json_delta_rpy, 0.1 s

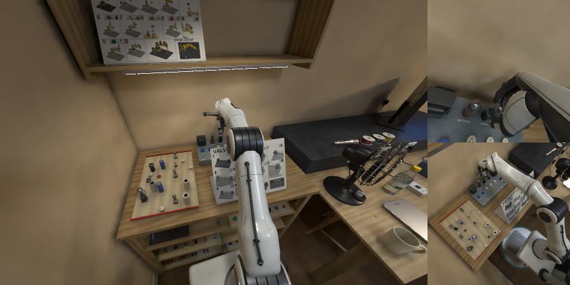R 867 -156 965, 1 -2 -100, 93 -36 2, 32, tips 21 38 176, 34 92 177, 8 91 178, -15 61 80, -31 59 72. Base. Camera 26 132 1545, 76 -21 -61, -27 -96 0

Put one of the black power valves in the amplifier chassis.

{"arm": {"position": {"x": 0.2, "y": -0.4, "z": -0.8}, "grip": 0.13}}
